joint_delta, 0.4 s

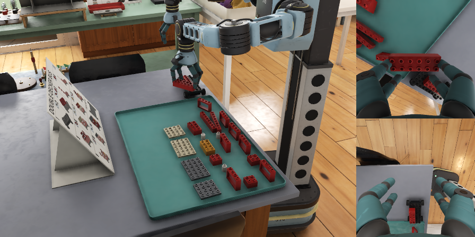R joints 65 61 -60 107 -99 101 30, 459 -282 921, 0 0 -100, -98 -21 0, 80, tips 19 -48 131, 19 48 131, -19 48 131, -19 -48 131. L joints 90 34 -99 106 -93 82 31, 438 90 868, 1 1 -100, 76 -65 0, 84, tips 19 48 131, 19 -52 130, -19 -37 131, -19 37 131. Torso joints 652. Base. Camera 574 1417 1510, -6 -85 -52, -100 9 -3

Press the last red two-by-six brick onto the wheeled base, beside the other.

R500500500500500499500501i500501500m500500500r500499500 L496391507492499507412485t500490500i500517500m500500500r500499500 B500500500
